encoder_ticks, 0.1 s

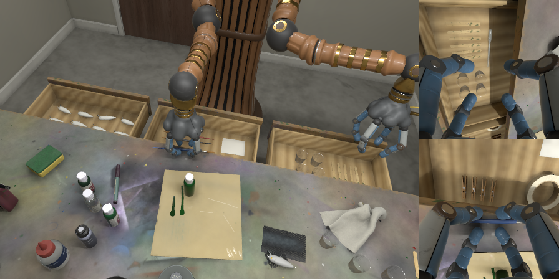R joints -30 58 40 51 -33 -100 -53, 853 -40 171, 0 1 -100, 60 80 0, 37, tips 0 -29 179, 29 0 179, 0 28 179, -29 0 179. L joints -9 64 75 87 -48 -97 156, 734 587 239, 26 0 -97, 69 70 18, 75, tips 0 47 179, 47 0 178, 0 -47 179, -47 0 179. Torso joints 406. Camera 1433 115 985, -61 -7 -79, -20 98 6
1703,2704,2503,2633,1673,913,1440,37,0,-29,179,29,0,179,0,28,179,-29,0,179,1940,2774,2896,3041,1504,939,3819,75,0,47,179,47,0,178,0,-47,179,-47,0,179,406

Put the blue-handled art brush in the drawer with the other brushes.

1703,2701,2503,2630,1675,921,1443,37,0,-28,179,29,0,179,0,29,179,-28,0,179,1940,2774,2896,3040,1504,940,3819,75,0,48,179,47,0,178,0,-47,179,-47,0,179,406
